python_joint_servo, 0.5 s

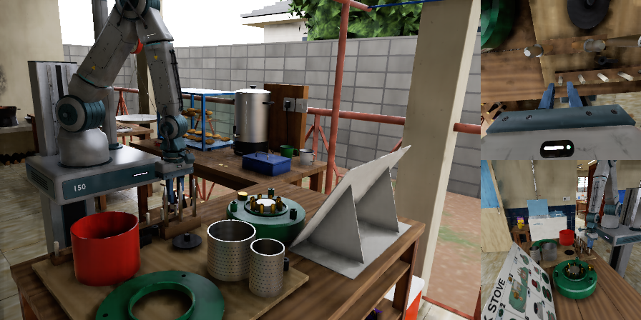R joints -30 29 0 141 3 9 27, 331 158 892, 0 0 -100, 0 -100 0, 24. Torso joints 591. Camera 1156 -418 1279, -67 70 -26, 72 69 2
arm.servo_j([-0.530, 0.509, -0.007, 2.467, 0.047, 0.166, 0.478])
arm.gripper.move(0.024)
torso.move(0.591)

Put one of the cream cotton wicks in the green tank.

arm.servo_j([-0.527, 0.566, -0.004, 2.464, 0.049, 0.112, 0.477])
